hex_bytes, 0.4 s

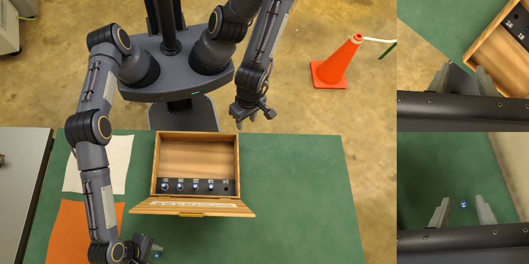R -145 902 -72, 42 90 -12, -30 1 -95, 42. L 156 788 352, 9 98 -14, -83 0 -55, 45. Base. Camera 1002, -1 93 37, 100 1 0

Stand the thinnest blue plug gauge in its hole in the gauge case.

7E680883D8008008008607FB8017FD800800800968800800800
